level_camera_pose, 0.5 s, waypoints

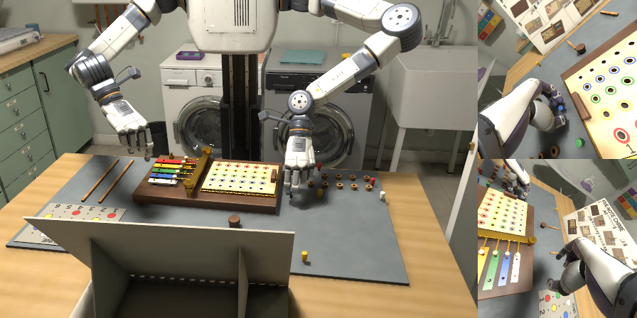R -259 468 895, 1 100 0, 78 0 -63, 30, tips 15 16 124, 15 77 125, 6 44 74, -10 40 66, -22 39 59. L 133 596 928, 0 100 0, 14 0 99, 24, tips 15 -27 124, 24 -67 125, 6 -67 125, -10 -40 66, -22 -39 59. Base. Camera 1490, -1 48 88, 100 2 0
R435617474501600500578500437030t500500500i500500500m500500500r500500500l500500500 L533649482500600500514500599024t500500500i500500500m500500500r500500500l500500500 B500500500

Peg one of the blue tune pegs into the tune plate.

R435617474501600500577500436030m500500499r500500499 L533651482500600501515499599025i500501500
